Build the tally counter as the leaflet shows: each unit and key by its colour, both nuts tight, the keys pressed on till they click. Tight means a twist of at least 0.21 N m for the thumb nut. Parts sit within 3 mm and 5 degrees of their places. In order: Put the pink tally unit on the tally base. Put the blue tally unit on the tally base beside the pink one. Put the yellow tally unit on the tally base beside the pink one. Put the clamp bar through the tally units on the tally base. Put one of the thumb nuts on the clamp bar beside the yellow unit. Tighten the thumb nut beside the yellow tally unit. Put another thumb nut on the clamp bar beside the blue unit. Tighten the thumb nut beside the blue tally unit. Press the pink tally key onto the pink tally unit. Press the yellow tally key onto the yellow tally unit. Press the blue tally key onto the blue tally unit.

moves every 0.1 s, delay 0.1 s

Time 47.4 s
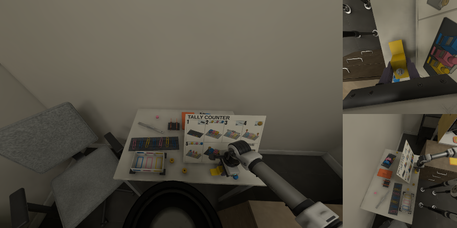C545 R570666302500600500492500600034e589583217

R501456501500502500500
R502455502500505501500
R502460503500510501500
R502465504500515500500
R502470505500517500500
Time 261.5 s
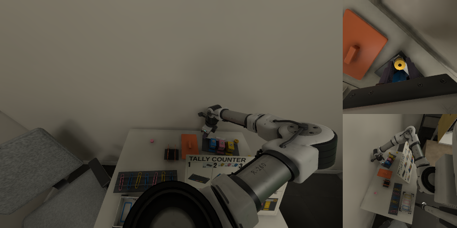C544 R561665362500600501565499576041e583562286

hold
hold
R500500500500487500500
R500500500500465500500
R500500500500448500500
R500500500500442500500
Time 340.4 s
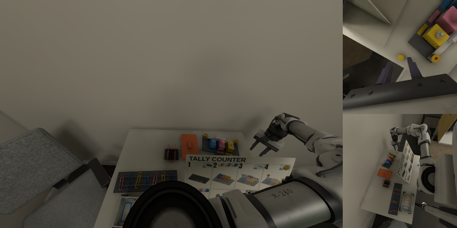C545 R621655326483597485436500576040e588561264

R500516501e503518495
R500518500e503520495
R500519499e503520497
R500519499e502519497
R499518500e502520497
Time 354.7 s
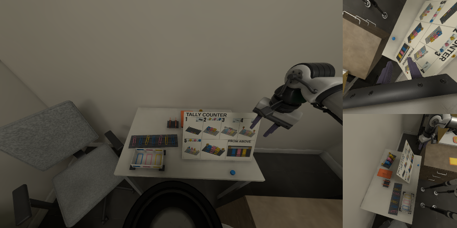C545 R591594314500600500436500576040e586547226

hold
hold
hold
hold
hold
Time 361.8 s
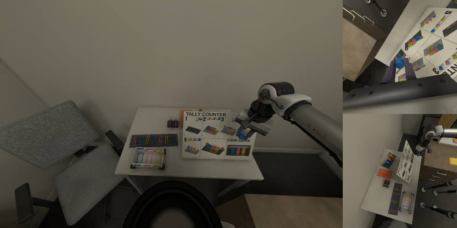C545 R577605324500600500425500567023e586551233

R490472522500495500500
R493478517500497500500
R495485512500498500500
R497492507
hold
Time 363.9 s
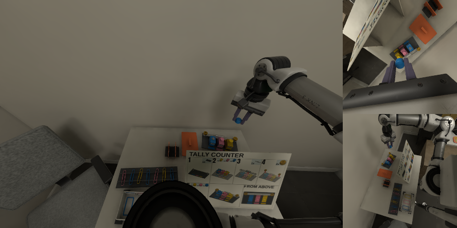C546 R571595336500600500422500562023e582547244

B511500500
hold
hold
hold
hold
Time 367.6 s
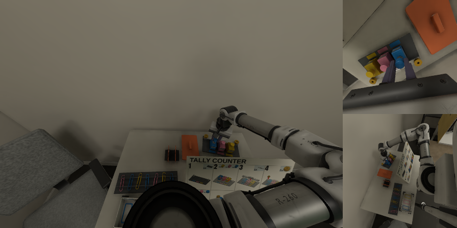C545 R568652346500600500411500545023e588558265

R500501499
hold
hold
hold
R500501500
R500502501
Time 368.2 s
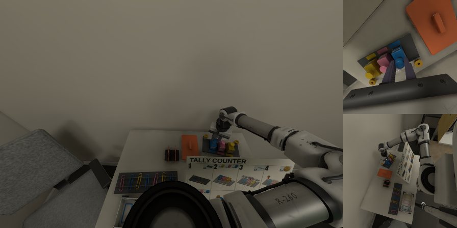C545 R568653346500600500411500545023e588558265

R500502501
R500502500
R500502500
R500502500
R500502500
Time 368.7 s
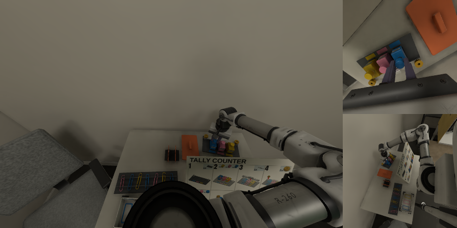C545 R568654346500600500411500545023e588559266

R500502500
R500502500
R500502500
R500503500
hold
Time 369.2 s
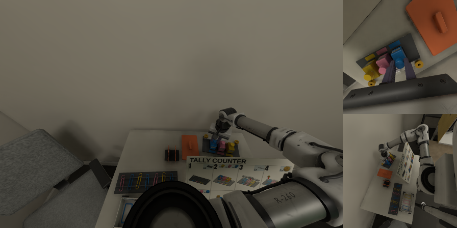C545 R568655346500600500411500545023e588560266

R500502500
R500502500
R500502500
R500502500
R500502500
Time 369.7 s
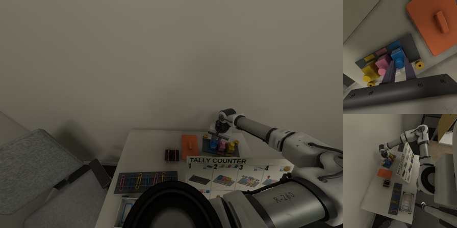C545 R568656346500600500411500545023e588560266

R500503500
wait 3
R501501500
R501500500
R500499500
R500498500500500499500
hold
hold
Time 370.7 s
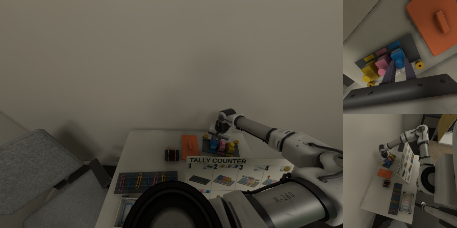C545 R568656346500600500411500545023e588560266

hold
hold
hold
hold
R500498500500500500515
R500499500
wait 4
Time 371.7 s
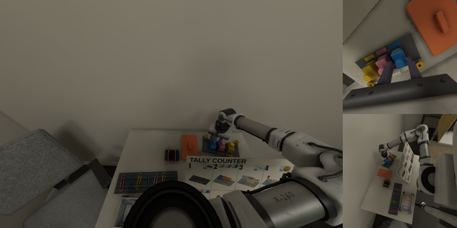C545 R568656346500600500411500545038e588560266

hold
R500492500
R500483500
R500473499
R500466498500500500540
R502460498500498500540
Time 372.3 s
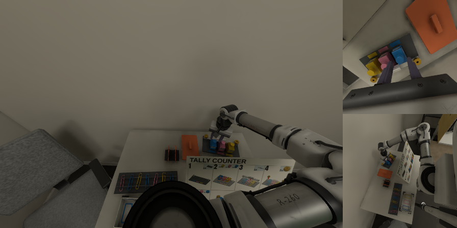C545 R568648346500600500411500545038e588556265

R502459497500496500540e496484487
R503459495500494500540e499495483
R503460493500493500540e501499482
R505463493500492500540e502500484
R504470494499493500500e503505489
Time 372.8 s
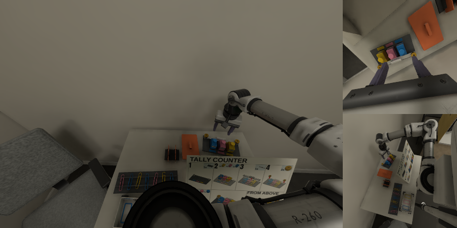C545 R568627344501600501407500537072e585551257

R503478496499494500500e502505492
R503484497500496500500
R502491498500498500500
hold
hold
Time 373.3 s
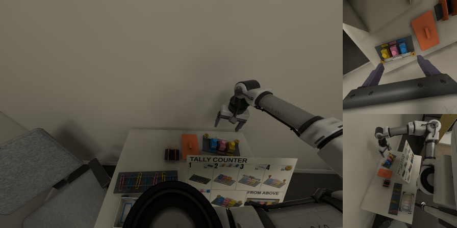C545 R570618342501600500405500530090e586551253

hold
hold
hold
hold
hold
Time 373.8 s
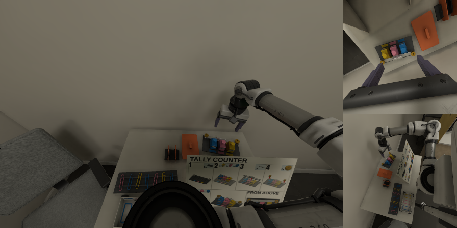C545 R570618342500600500405500530090e586551253

hold
hold
hold
hold
hold
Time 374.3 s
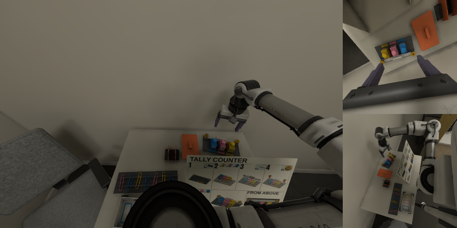C545 R570618342500600500405500530090e586551253

done
